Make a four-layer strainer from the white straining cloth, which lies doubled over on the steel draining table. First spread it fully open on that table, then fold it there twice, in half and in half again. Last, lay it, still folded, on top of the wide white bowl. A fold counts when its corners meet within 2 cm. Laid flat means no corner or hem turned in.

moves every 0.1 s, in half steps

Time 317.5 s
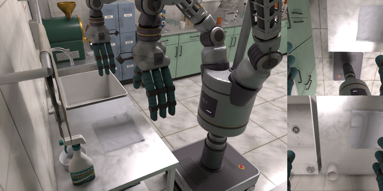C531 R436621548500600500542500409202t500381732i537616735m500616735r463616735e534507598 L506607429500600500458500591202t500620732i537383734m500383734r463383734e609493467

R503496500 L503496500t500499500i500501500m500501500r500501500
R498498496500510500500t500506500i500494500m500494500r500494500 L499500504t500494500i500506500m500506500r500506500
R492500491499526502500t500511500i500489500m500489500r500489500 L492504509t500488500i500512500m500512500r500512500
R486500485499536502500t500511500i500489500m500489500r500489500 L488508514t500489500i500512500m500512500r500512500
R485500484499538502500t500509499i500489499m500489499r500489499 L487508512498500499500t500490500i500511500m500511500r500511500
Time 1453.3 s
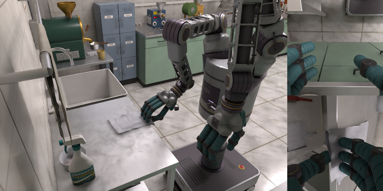C531 R508707522426558465448418475012t500480730i537520734m500520734r463522734e542561504 L586672417500600500590500543096t500563732i537439735m500439735r463439735e597482461

Rt500499501r500498500
Rt500498501m500499499r500499500
Rt500499501r500498500
R503498503501500498500t500501500
R505496504501500496500m500498500
R506492505501500496500
R506490505501500496500i500499500
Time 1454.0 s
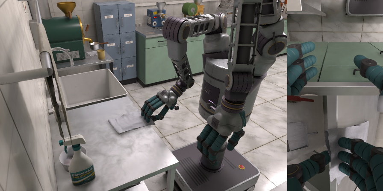C531 R509706522427559466446419475011t500480730i537519734m500518734r463521734e542559505 L586672417500600500590500543096t500563732i537439735m500439735r463439735e597482461

R505490504502500494500t500501500i500498500r500498500
R502488504m500499500
R500486503501500496500t500502500r500498500
R502490501501500496500m500499500
R500492500i500499500m500499500
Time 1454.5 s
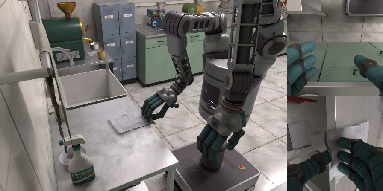C531 R509704522430563467443422473008t500481730i537517734m500517734r463519734e541553506 L586672417500600500590500543096t500563732i537439735m500439735r463439735e597482461

R502496501501500498500t500501500m500498500r500499500
Rt500501500i500499500r500499500
Ri500499500
Rt500501500i500499500r500498500
Rt500501500i500499500m500499500
Ri500499500
Rt500501500i500499500
Rt500501500i500499500m500499500
Ri500499500r500499500
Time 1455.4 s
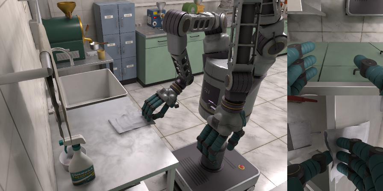C531 R509704522430563467443422473004t500483730i537515734m500515734r463516734e542552506 L586672417500600500590500543096t500563732i537439735m500439735r463439735e597482461

Rt500502500i500499500m500498500
Ri500499500
Ri500498500r500499500
Rt500502500r500498500
Rt500502499m500498499
Ri500499500
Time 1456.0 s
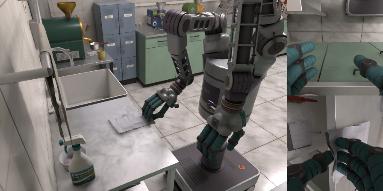C531 R509704522430563467443422473001t500485730i537513734m500514734r463514734e542552506 L586672417500600500590500543096t500563732i537439735m500439735r463439735e597482461

R500496503t500502499i500499500m500497499r500499500
R500488503501500498500
R502480504
R502478504500500497500
R502480504
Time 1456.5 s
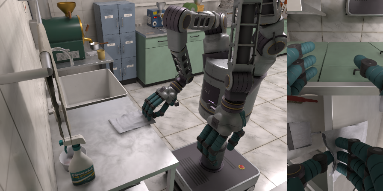C531 R510701523431564467442423473000t500485730i537512733m500514734r463513734e542548507 L586672417500600500590500543096t500563732i537439735m500439735r463439735e597482461

hold
hold
hold
hold
R500494503
R499480502502500494500
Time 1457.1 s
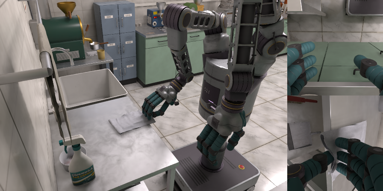C531 R509700523431565467441424473000t500485730i537512733m500514734r463513734e542546508 L586672417500600500590500543096t500563732i537439735m500439735r463439735e597482461

R497466500508500488500
R497458500509500484500
R497458500507500482500
R497458500507500482500
R496458502509502484500
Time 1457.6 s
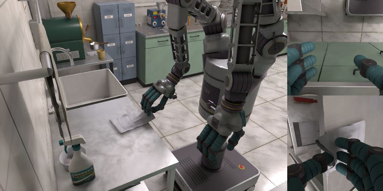C531 R508690522441575472432434468000t500485730i537512733m500514734r463513734e544521518 L586672417500600500590500543096t500563732i537439735m500439735r463439735e597482461

R497456500509502484500
R497456497509500484500
R496458499506500484500
R496460502507500485500
R499474502
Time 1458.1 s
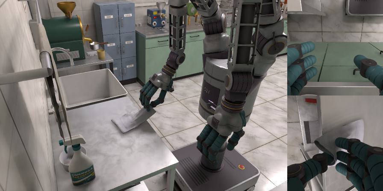C531 R508681522451584477424446464000t500485730i537512733m500514734r463513734e551498532 L586672417500600500590500543096t500563732i537439735m500439735r463439735e597483461

R500488500501500496500
R500498503
hold
hold
hold
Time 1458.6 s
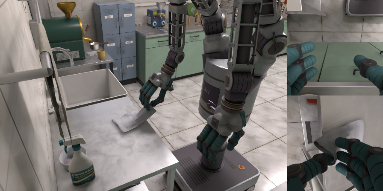C531 R508681522452585477423447464000t500485730i537512733m500514734r463513734e551495534 L586672417500600500590500543096t500563732i537439735m500439735r463439735e597482461

hold
hold
hold
hold
hold
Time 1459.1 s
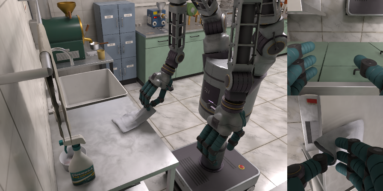C531 R508681522452585477423447464000t500485730i537512733m500514734r463513734e551496534 L586672417500600500590500543096t500563732i537439735m500439735r463439735e597482461

R499464504502500494500
R496430505506500487500
R496412505509500484500
R499414504509500484500
R499416502507500485500
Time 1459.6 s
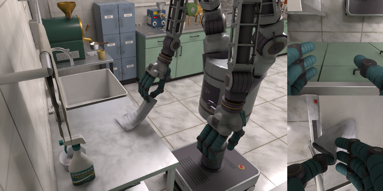C531 R508664523463591482418458461000t500485730i537512733m500514734r463513734e563478549 L586672417500600500590500543096t500563732i537439735m500439735r463439735e597482461

R499418502507502485500
R496420502508502488500
R497422503508500488500
R497422503506500490500
R496424505505502491500
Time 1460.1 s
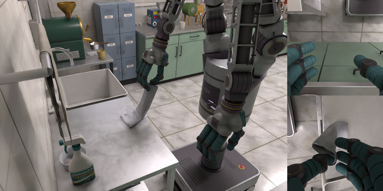C531 R507643523474595486414470459000t500485730i537512733m500514734r463513734e579465562 L586672417500600500590500543096t500563732i537439735m500439735r463439735e596483461

R499426504505502494500
R499428504507500495500
R499428504505500497500
R499430504504500495500
R500430506504500495500
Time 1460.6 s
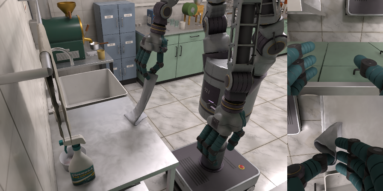C531 R507625524478597488412476459000t500485730i537512733m500514734r463513734e591459571 L586672417500600501590500543096t500563732i537439735m500439735r463439735e596483461

R502432507
R503432505505502497500
R505432507
R505432507504500495500
R506434508
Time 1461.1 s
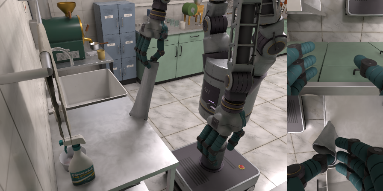C531 R508608525481598490411479458000t500485730i537512733m500514734r463513734e599456581 L586672417500600501590500543096t500563732i537439735m500439735r463439735e596483461

R508434509504500495500
R509436511
R509436508
R511438509504500498500
R511438512
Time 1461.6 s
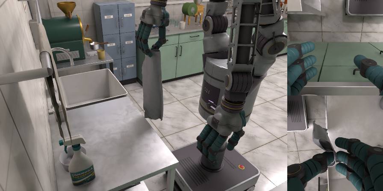C531 R510592527483598491411481458000t500485730i537512733m500514734r463513734e604454593 L586672417500600501590500543096t500563732i537439735m500439735r463439735e596483461

R511438512503500497500
R512440510
R511444512
R509464508
R506484505
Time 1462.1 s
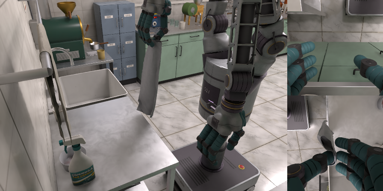C531 R512580529484598491411482458000t500485730i537512733m500514734r463513734e605455605 L586672417500600500590500543096t500563732i537439735m500439735r463439735e596483461

hold
hold
R505496504501500498500
R503496505
hold
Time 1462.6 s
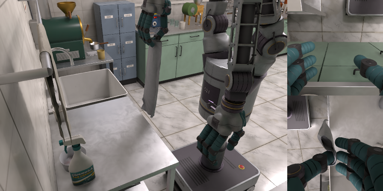C531 R512580529485599493411483458000t500485730i537512733m500514734r463513734e605454604 L586672417500600500590500543096t500563732i537439735m500439735r463439735e597482461

hold
hold
hold
hold
hold
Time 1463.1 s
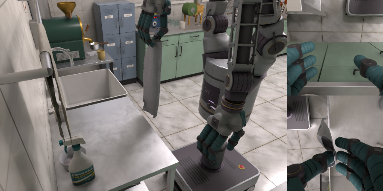C531 R512580529485599493411483458000t500485730i537512733m500514734r463513734e605454603 L586672417500600500590500543096t500563732i537439735m500439735r463439735e597482461

hold
hold
hold
hold
hold
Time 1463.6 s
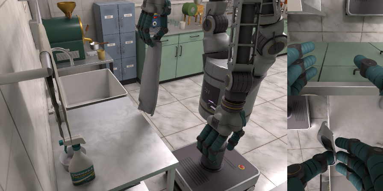C531 R512580529485599493411483458000t500485730i537512733m500514734r463513734e605454603 L586672417500600500590500543096t500563732i537439735m500439735r463439735e597482461

hold
hold
hold
hold
hold
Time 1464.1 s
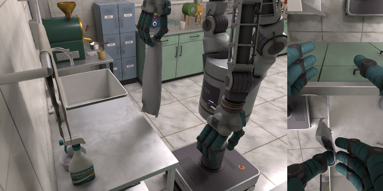C531 R512580529485599493411483458000t500485730i537512733m500514734r463513734e605454603 L586672417500600500590500543096t500563732i537439735m500439735r463439735e597482461

hold
hold
hold
hold
hold
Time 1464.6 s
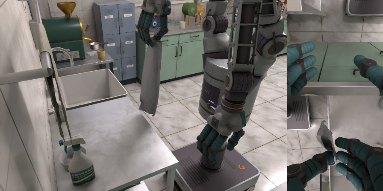C531 R512580529485599493411483458000t500485730i537512733m500514734r463513734e605454603 L586672417500600500590500543096t500563732i537439735m500439735r463439735e597482461

hold
hold
hold
hold
hold
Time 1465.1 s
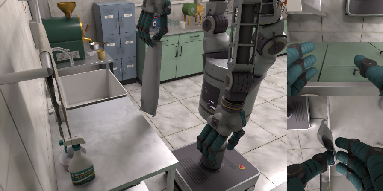C531 R512580529485599493411483458000t500485730i537512733m500514734r463513734e605454603 L586672417500600500590500543096t500563732i537439735m500439735r463439735e597482461

hold
hold
hold
hold
hold
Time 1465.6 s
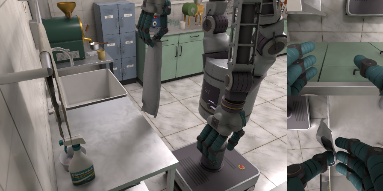C531 R512580529485599493411483458000t500485730i537512733m500514734r463513734e605454603 L586672417500600500590500543096t500563732i537439735m500439735r463439735e597482461

hold
hold
hold
hold
hold
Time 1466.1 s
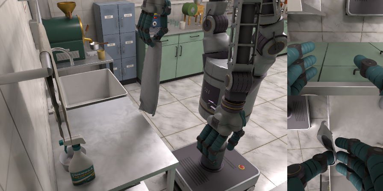C531 R512580529485599493411483458000t500485730i537512733m500514734r463513734e605454603 L586672417500600500590500543096t500563732i537439735m500439735r463439735e597482461

hold
hold
hold
hold
hold
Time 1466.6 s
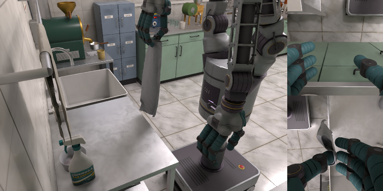C531 R512580529485599493411483458000t500485730i537512733m500514734r463513734e605454603 L586672417500600500590500543096t500563732i537439735m500439735r463439735e597482461

hold
hold
hold
hold
hold
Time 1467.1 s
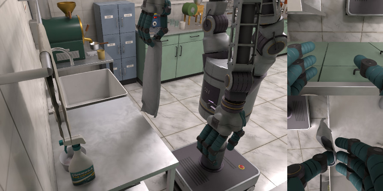C531 R512580529485599493411483458000t500485730i537512733m500514734r463513734e605454603 L586672417500600500590500543096t500563732i537439735m500439735r463439735e597482461

hold
hold
hold
hold
hold
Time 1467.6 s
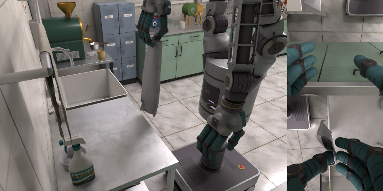C531 R512580529485599493411483458000t500485730i537512733m500514734r463513734e605454603 L586672417500600500590500543096t500563732i537439735m500439735r463439735e597482461

hold
hold
hold
hold
hold
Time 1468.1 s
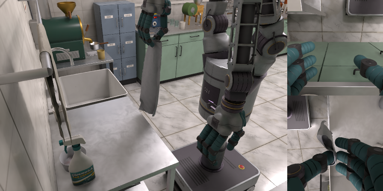C531 R512580529485599493411483458000t500485730i537512733m500514734r463513734e605454603 L586672417500600500590500543096t500563732i537439735m500439735r463439735e597482461

hold
hold
hold
hold
hold
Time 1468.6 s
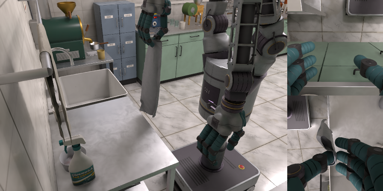C531 R512580529485599493411483458000t500485730i537512733m500514734r463513734e605454603 L586672417500600500590500543096t500563732i537439735m500439735r463439735e597482461

hold
hold
hold
hold
hold
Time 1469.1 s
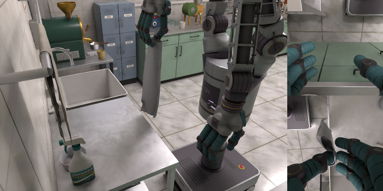C531 R512580529485599493411483458000t500485730i537512733m500514734r463513734e605454603 L586672417500600500590500543096t500563732i537439735m500439735r463439735e597482461

hold
hold
hold
hold
hold
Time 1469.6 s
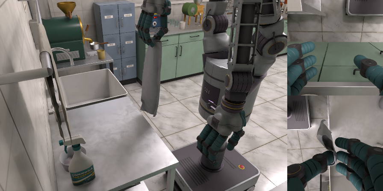C531 R512580529485599493411483458000t500485730i537512733m500514734r463513734e605454603 L586672417500600500590500543096t500563732i537439735m500439735r463439735e597482461

hold
hold
R505514504
R505532504
R505542504
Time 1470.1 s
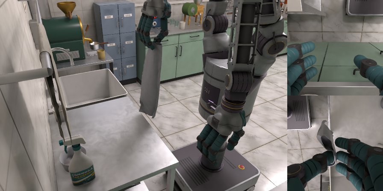C531 R512585529485599493411483458000t500485730i537512733m500514734r463513734e605454601 L586672417500600500590500543096t500563732i537439735m500439735r463439735e597482461

R503538503
R505538504
R503538505
R503538505
R502538504
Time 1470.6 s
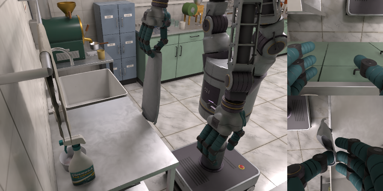C531 R513596529485599493411484458000t500485730i537512733m500514734r463513734e603454594 L586672417500600500590500543096t500563732i537439735m500439735r463439735e597482461

R494538500497500503500
R487540497
R472540489495500506500
R458538482495500509500
R444538476494500510500
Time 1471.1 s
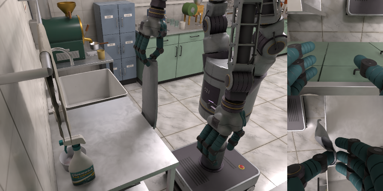C531 R505608526481598492411480458000t500485730i537512733m500514734r463513734e598456583 L586672417500600500590500543096t500563732i537439735m500439735r463439735e597482461

R436538471492500512500
R431538469492500512500
R430538471492500512500
R433538471492500512500
R436538473491500511500
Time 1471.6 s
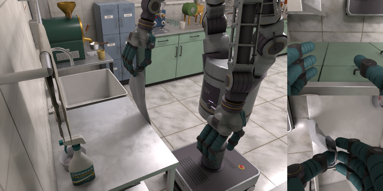C531 R487620517474596489413472459000t500485730i537512733m500514734r463513734e586462567 L586672417500600500590500543096t500563732i537439735m500439735r463439735e597482461

R439540473492500509500
R437540475493498508500
R439542473493498508500
R437544472493500508500
R437544472493500508500
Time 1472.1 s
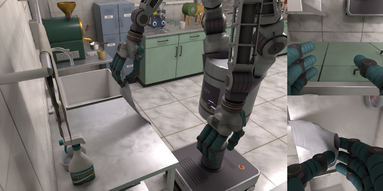C531 R470633509470594487414467460000t500485730i537512733m500514734r463513734e570471556 L586672417500600500590500543096t500563732i537439735m500439735r463439735e597482461

R437542472493498508500
R437540472
R439540473495500506500
R442538476e447548470
R446534477
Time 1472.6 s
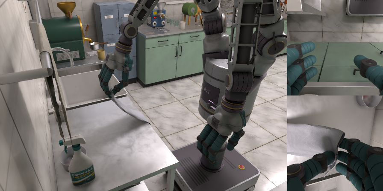C531 R454645501468594486415465460000t500485730i537512733m500514734r463513734e556483548 L586672417500600500590500543096t500563732i537439735m500439735r463439735e597482460

R447530475
R449530477
R449530480
R449528480
R450526478
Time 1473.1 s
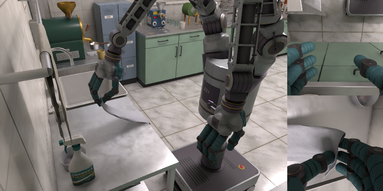C531 R440654495468593486415465460000t500485730i537512733m500514734r463513734e545495542 L586672417500600500590500543096t500563732i537439735m500439735r463439735e597482460

R452526479
R455524479
R456524480
R456522483
R458522482
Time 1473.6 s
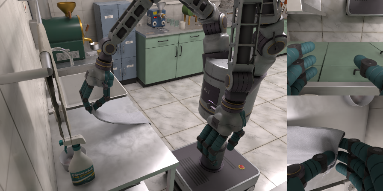C531 R428661490468593485415464460000t500485730i537512733m500514734r463513734e536507538 L586672417500600500590500543096t500563732i537439735m500439735r463439735e597482460

R458520482
R460518482
R462516486
R466514487
R481508494
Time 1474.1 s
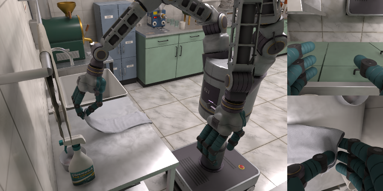C531 R418667485468593485415464460000t500485730i537512733m500514734r463513734e530519535 L586672417500600500590500543096t500563732i537439735m500439735r463439735e597482460

R493500499
R502494501
hold
hold
hold
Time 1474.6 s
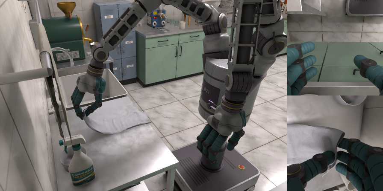C531 R418667485466593484416463461000t500485730i537512733m500514734r463513734e529519536 L586672417500600500590500543096t500563732i537439735m500439735r463439735e597482460

hold
hold
hold
hold
R494496500
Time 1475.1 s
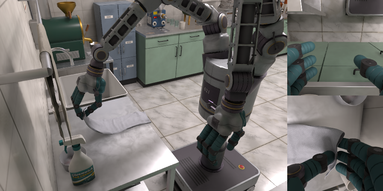C531 R418667484466593484416463461000t500485730i537512733m500514734r463513734e529519536 L586672417500600500590500543096t500563732i537439735m500439735r463439735e597482460

R487496497
R484498494
R484498494
R484498494
R484498497
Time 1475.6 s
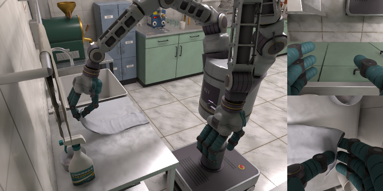C531 R413668482467593485416464461000t500485730i537512733m500514734r463513734e528524535 L586672417500600500590500543096t500563732i537439735m500439735r463439735e597482460

R484498497
R483496496
R485496495
R487498494497500503500
R485498493
